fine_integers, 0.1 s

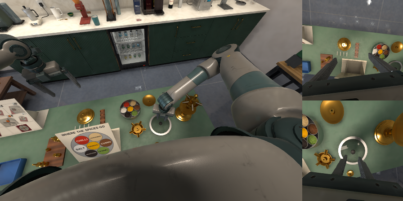R 356 -143 153, -1 0 -100, -41 -91 1, 44. L 564 399 387, 0 0 -100, 27 -96 0, 128. Base. Head -12 60. Camera 121 -12 865, 49 -11 -87, -21 -98 0
35645,-14302,15321,30654,-6627,-77,4400,56351,39879,38740,31112,4221,6,12777,0,0,0,-2107,10452

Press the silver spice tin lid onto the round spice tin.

35581,-14499,11563,30682,-6630,-63,4400,56343,39848,38758,31115,4222,8,12777,11,-6,0,-2106,10445
